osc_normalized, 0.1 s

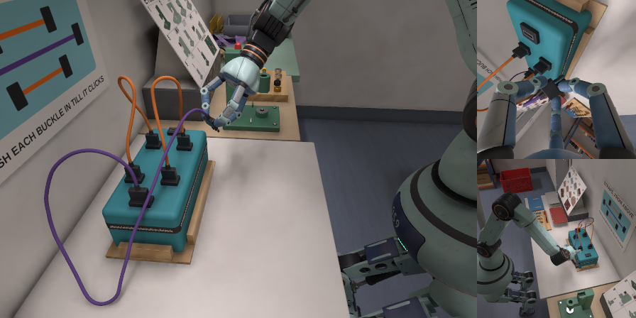R 469 -105 172, 48 55 -69, -88 34 -34, 26, tips 0 -25 145, 11 6 141, -22 12 146. Base. Camera 374 465 499, 6 -79 -61, -100 -7 0

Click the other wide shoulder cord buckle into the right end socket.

[0.072, -0.039, 0.008, 0.044, 0.008, 0.150, 0.88, 0.000, 0.007, -0.001, -0.010, -0.006, -0.004, 0.008, -0.006, -0.007, 0.000, 0.000, 0.000]
